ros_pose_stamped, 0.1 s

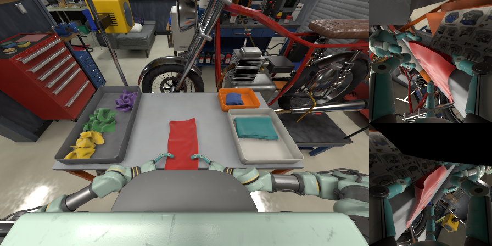R 281 -39 899, 29 83 -47, 16 44 88, 89, tips 0 -52 147, 45 26 147, -45 26 147. L 289 61 895, 31 -82 -47, -17 44 -88, 88, tips 0 52 147, 45 -26 147, -45 -26 147. Base. Head 0 52. Camera 98 0 1489, 61 0 -79, 0 -100 0
right_pose: {position: {x: 0.2807, y: -0.0392, z: 0.8992}, orientation: {x: 0.145, y: 0.845, z: 0.508, w: 0.085}}
right_gripper: {position: 0.0886}
right_thumb: {thumb_x: 0.0000, thumb_y: -0.0523, thumb_z: 0.1466}
right_index: {index_x: 0.0454, index_y: 0.0261, index_z: 0.1469}
right_middle: {middle_x: -0.0455, middle_y: 0.0259, middle_z: 0.1471}
left_pose: {position: {x: 0.2889, y: 0.0610, z: 0.8955}, orientation: {x: -0.154, y: 0.845, z: -0.505, w: 0.091}}
left_gripper: {position: 0.0881}
left_thumb: {thumb_x: 0.0000, thumb_y: 0.0521, thumb_z: 0.1465}
left_index: {index_x: 0.0453, index_y: -0.0260, index_z: 0.1467}
left_middle: {middle_x: -0.0451, middle_y: -0.0259, middle_z: 0.1467}
base: {forward: 0.0000, left: 0.0000, turn_left: 0.000}
head: {pan: 0.000, tilt: 0.907}

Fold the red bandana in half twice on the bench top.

right_pose: {position: {x: 0.2817, y: -0.0337, z: 0.9036}, orientation: {x: 0.145, y: 0.845, z: 0.508, w: 0.085}}
right_gripper: {position: 0.0889}
right_thumb: {thumb_x: 0.0000, thumb_y: -0.0520, thumb_z: 0.1473}
right_index: {index_x: 0.0457, index_y: 0.0263, index_z: 0.1469}
right_middle: {middle_x: -0.0458, middle_y: 0.0260, middle_z: 0.1471}
left_pose: {position: {x: 0.2848, y: 0.0585, z: 0.9048}, orientation: {x: -0.154, y: 0.844, z: -0.505, w: 0.091}}
left_gripper: {position: 0.0883}
left_thumb: {thumb_x: 0.0000, thumb_y: 0.0522, thumb_z: 0.1465}
left_index: {index_x: 0.0449, index_y: -0.0266, index_z: 0.1466}
left_middle: {middle_x: -0.0449, middle_y: -0.0264, middle_z: 0.1467}
head: {pan: -0.001, tilt: 0.907}
